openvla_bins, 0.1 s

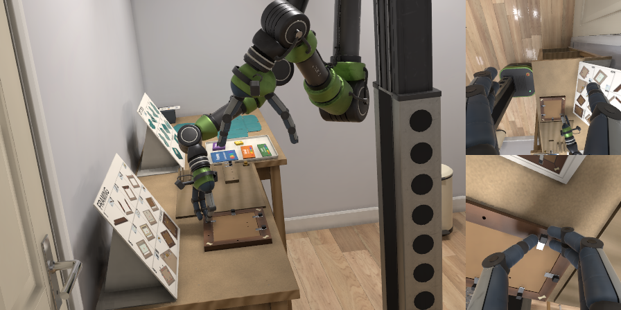R -82 183 1776, 6 96 28, -49 -22 85, 14, tips 0 -16 145, 12 14 146, -12 15 146. L 51 -36 1214, 9 96 26, -99 6 10, 126, tips 0 75 145, 12 -74 147, -12 -74 147. Base. Camera 1502, -11 -95 -28

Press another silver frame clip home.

128 126 127 128 128 128 28 128 128 128 128 128 128 128 128 128 128 128 128 128 128 128 255 128 128 128 128 128 128 128 128 128 128 128 128
